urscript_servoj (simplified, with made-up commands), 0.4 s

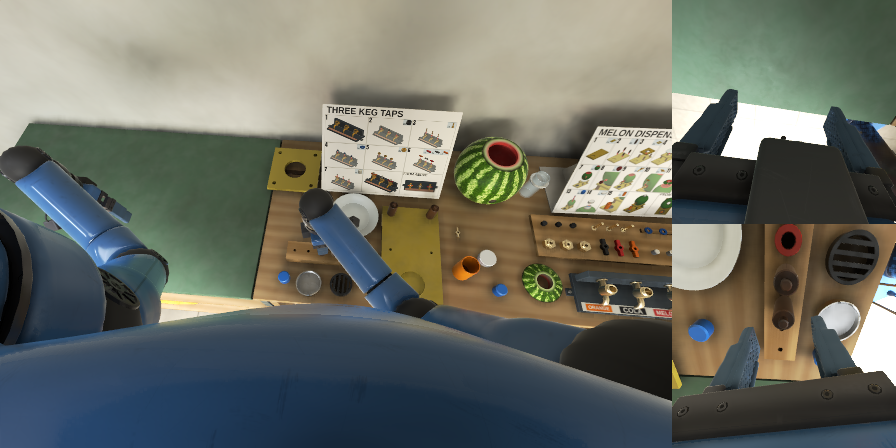R joints -43 12 84 0 -95 -62, 393 78 137, 0 0 -100, -96 -27 0, 56. L joints 55 27 79 0 -106 -55, 375 637 238, 0 0 -100, 0 -100 0, 94. Torso joints 832. Base. Camera 89 6 954, 40 4 -91, 9 -100 0
right: servoj([-0.7539, 0.2028, 1.4595, -0.0031, -1.6615, -1.0867])
right: rq_move(104)
left: servoj([0.9596, 0.4738, 1.3733, -0.0002, -1.8473, -0.9596])
left: rq_move(0)
set_torso([0.832])
set_base([0.000, 0.000, 0.0000])

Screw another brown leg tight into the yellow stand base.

right: servoj([-0.7582, 0.2241, 1.2765, -0.0031, -1.5008, -1.0813])
left: servoj([0.9598, 0.4733, 1.3744, 0.0000, -1.8477, -0.9598])
set_base([0.000, 0.000, -0.0001])
